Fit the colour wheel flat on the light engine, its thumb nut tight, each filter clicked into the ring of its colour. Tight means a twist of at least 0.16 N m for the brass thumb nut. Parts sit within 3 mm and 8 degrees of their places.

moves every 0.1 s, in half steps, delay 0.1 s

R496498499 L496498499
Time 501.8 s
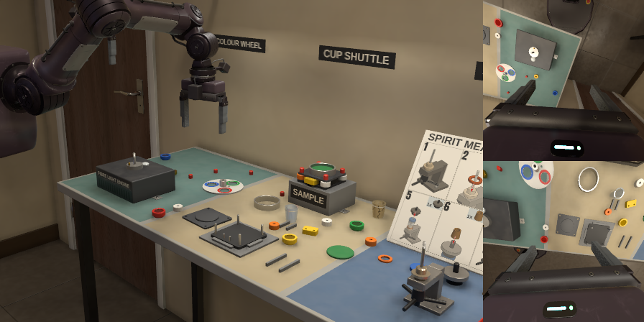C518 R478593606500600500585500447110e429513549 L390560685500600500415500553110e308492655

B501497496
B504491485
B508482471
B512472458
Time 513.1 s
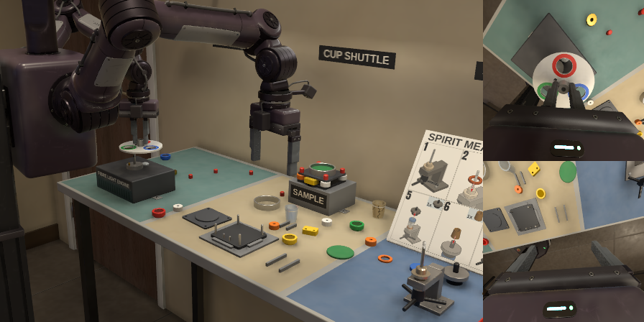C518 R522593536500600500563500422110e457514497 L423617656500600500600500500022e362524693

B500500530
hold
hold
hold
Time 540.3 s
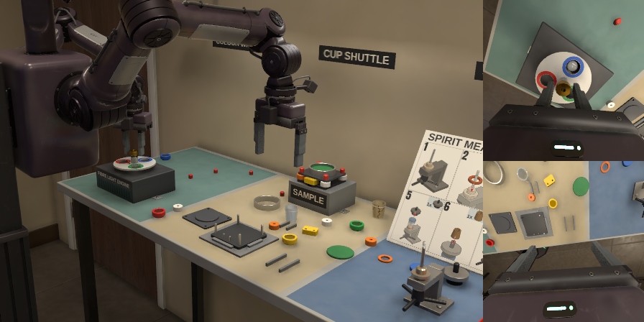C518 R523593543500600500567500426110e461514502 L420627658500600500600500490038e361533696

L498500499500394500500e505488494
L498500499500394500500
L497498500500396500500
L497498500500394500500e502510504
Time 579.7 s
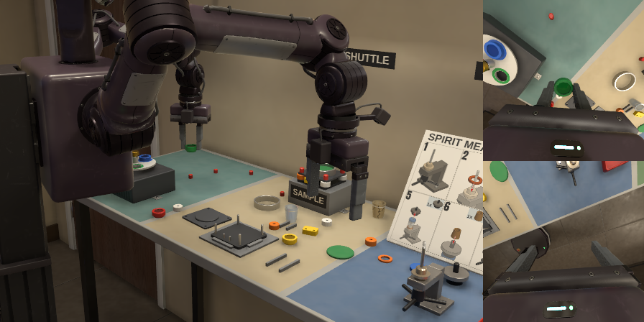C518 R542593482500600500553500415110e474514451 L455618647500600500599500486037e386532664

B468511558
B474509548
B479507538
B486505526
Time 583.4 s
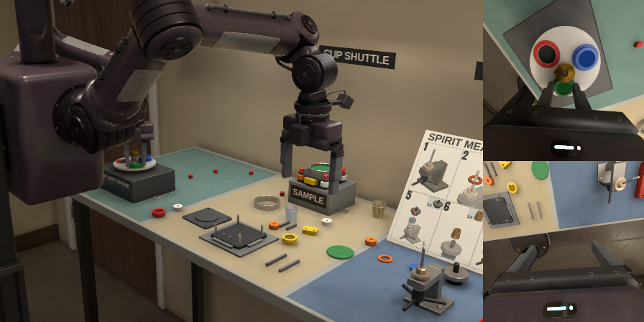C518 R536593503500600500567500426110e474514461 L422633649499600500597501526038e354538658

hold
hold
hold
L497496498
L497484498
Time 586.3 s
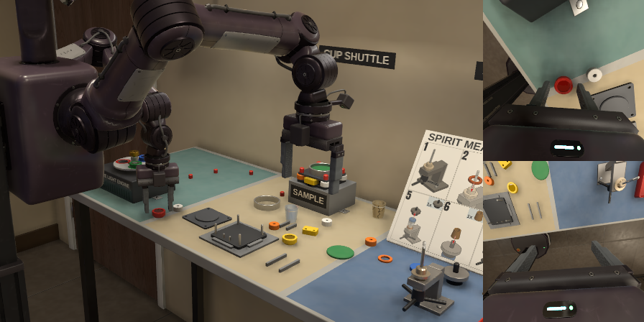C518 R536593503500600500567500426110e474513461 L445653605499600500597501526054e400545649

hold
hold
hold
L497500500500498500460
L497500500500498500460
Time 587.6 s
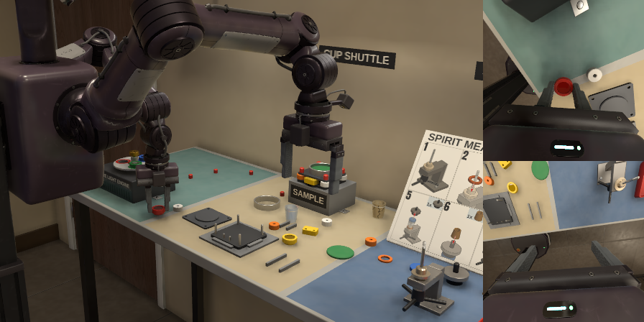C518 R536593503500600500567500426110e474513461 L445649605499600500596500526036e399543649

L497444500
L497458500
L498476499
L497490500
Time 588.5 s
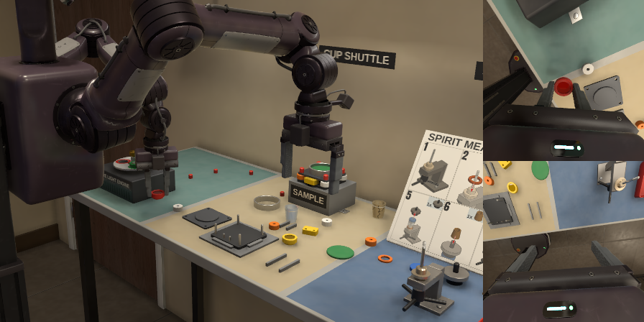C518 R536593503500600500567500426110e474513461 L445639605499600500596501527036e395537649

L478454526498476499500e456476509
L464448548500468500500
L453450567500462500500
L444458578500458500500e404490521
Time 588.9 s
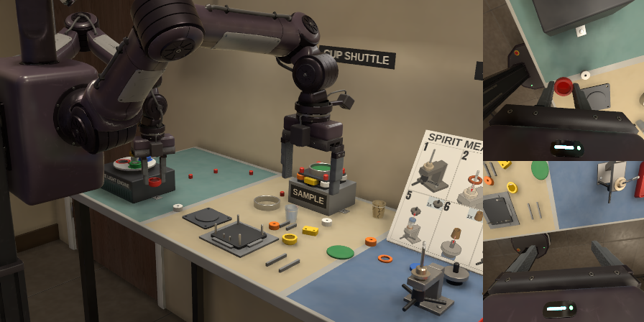C518 R536593503500600500567500426110e474514461 L440629613500600500589500546036e381533654

L440466585500456500500e401480509
L438470586499456502500e405486504
L438474586500454503500e411506506
L437480588502454501500e415518504
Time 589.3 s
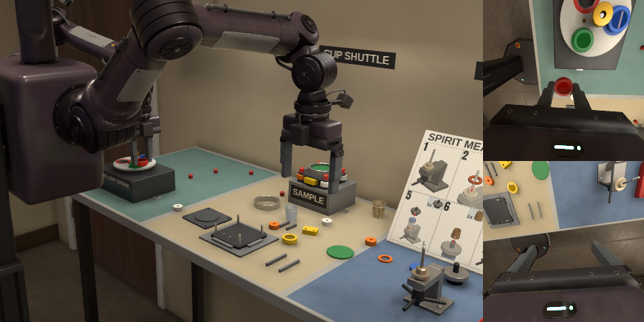C518 R536593503500600500567500426110e474514461 L428622632500600499569501572036e359532656

L437482588502456501500e418522499
R497498500 L437484588502458501500e430516493
L443492580502462501500e443508490
L454498565500466500500e459508492
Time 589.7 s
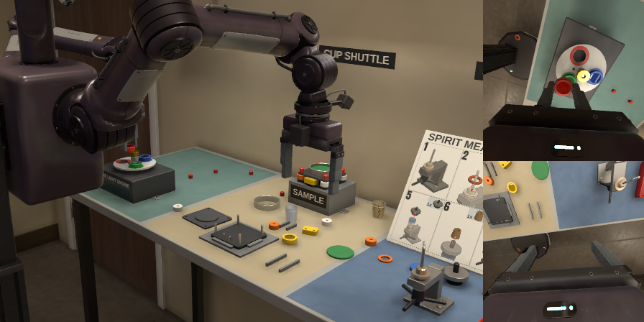C518 R536593503500600500567500426110e474514461 L415618651500600499541501591036e342535655

L467506545502476501500
L481512526502484501500
L492510511
hold
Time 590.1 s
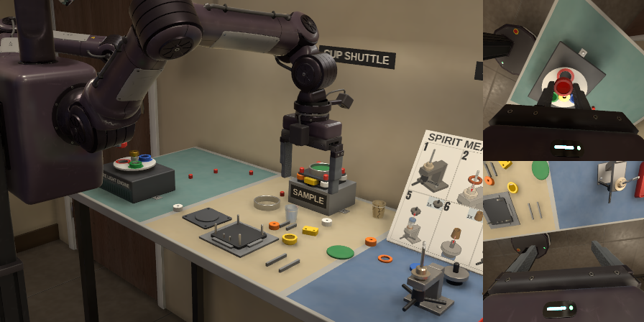C518 R536593504500600500567500426110e474514461 L410620660499600499526501597036e338538655

hold
hold
hold
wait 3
L503512500
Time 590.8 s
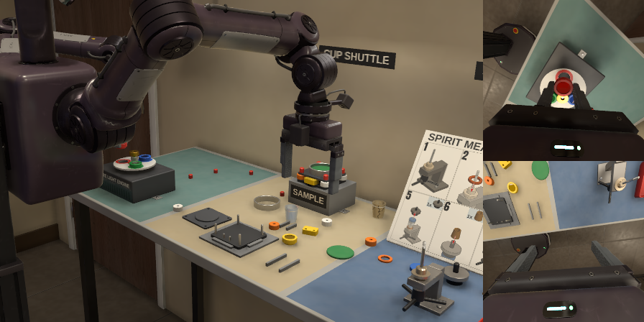C518 R536593504500600500567500426110e474514461 L410620660499600499526501597036e338538655

L506528499
L503542500
L500546500
L498536499
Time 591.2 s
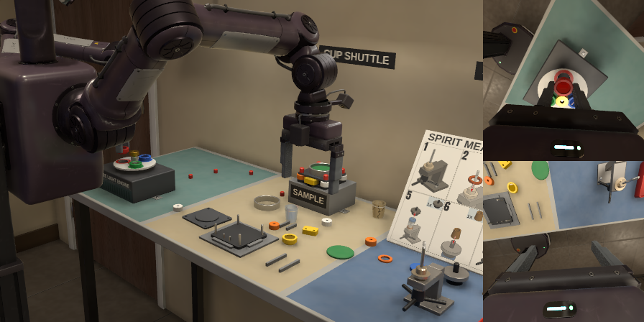C518 R536593503500600500567500426110e474514461 L411627660499600499526501597036e340540656

L498522499
L497516498
L497514498
L498508499
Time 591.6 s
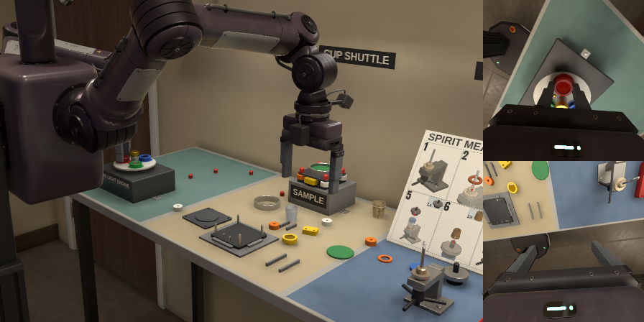C518 R536593503500600500567500426110e474514461 L411633660499600499526501597036e341541657

hold
L498502499
L498496499
hold
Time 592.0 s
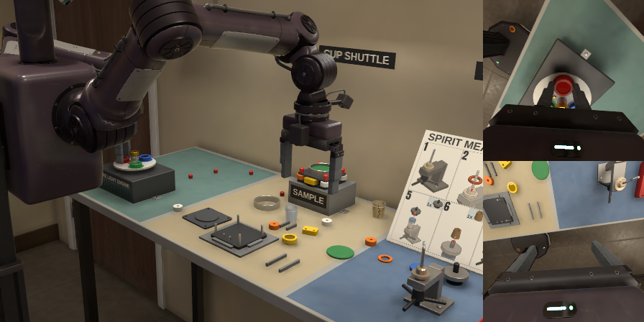C518 R536593504500600500567500426110e474514462 L411633660499600499526501597036e341541657

L498496499501500498500
hold
hold
L498496499500500500518
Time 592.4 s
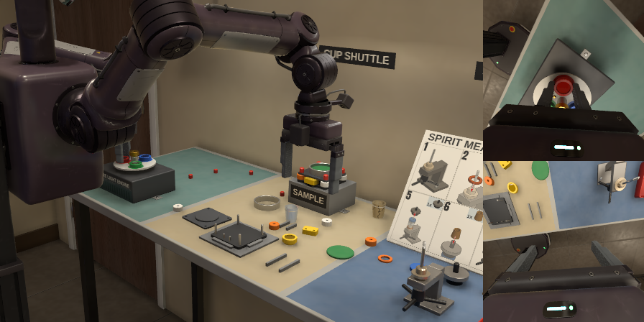C518 R536593504500600500567500426110e474514461 L411633660499600499526501597036e341542657

hold
hold
hold
hold
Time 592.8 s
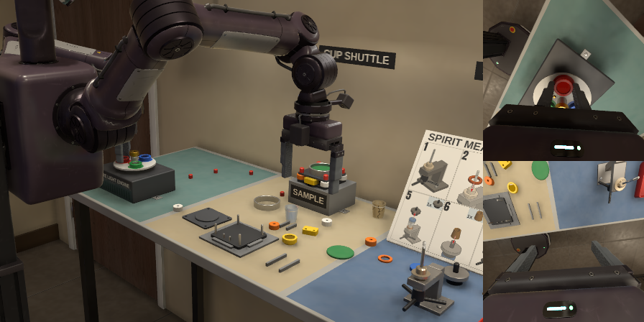C518 R536593504500600500567500426110e474514461 L411632660499600500526501597046e341541657

L498500499
L498498499
L498484499e502488497
L498466499e499484494
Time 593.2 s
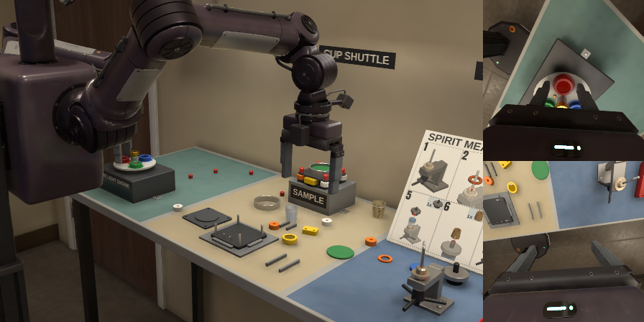C518 R536593504500600500567500426110e474514461 L411632660499600499526501597054e341540657

L498442499e493482492
L496424499e493478490
L497418500e497470488
L498424499e501462486
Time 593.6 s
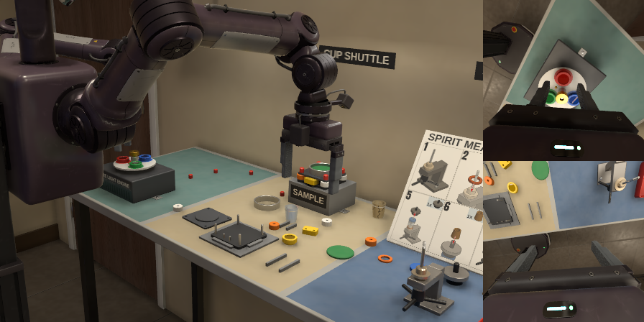C518 R536593503500600500567500426110e474514461 L411618660500600500526501597054e338536654

L498442499e504462485
L498462499e504470488
L497482500e505484494
L497494500
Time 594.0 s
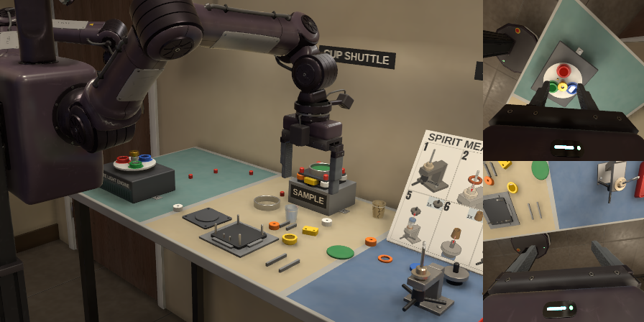C518 R536593503500600500567500426110e474514462 L411607660500600500526501597054e338530651

hold
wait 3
L497500498
hold
hold
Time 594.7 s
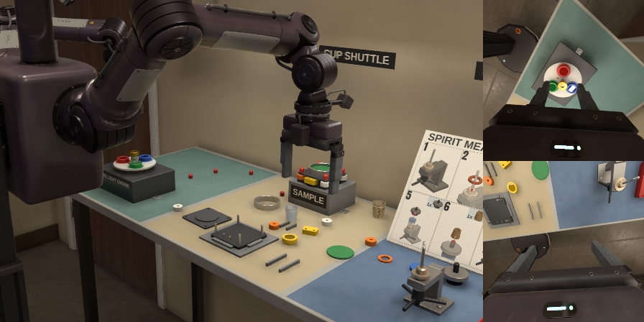C518 R536593503500600500567500426110e474514461 L411607660499600499526501597054e338530651

L497500500
hold
hold
hold
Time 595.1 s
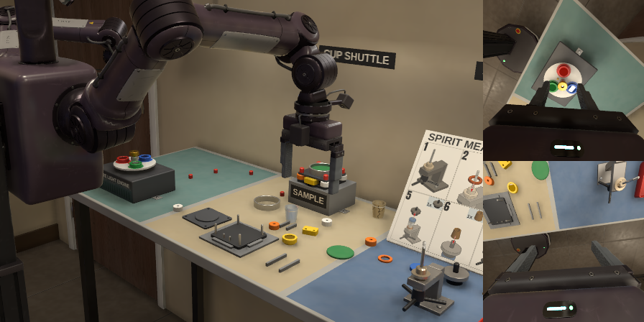C518 R536593503500600500567500426110e474514461 L411607660499600499526501597054e338530651

hold
hold
hold
hold
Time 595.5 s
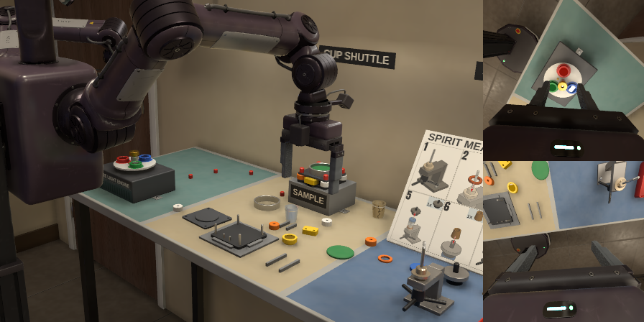C518 R536593503500600500567500426110e474514461 L411607660499600499526501597054e338530651

done
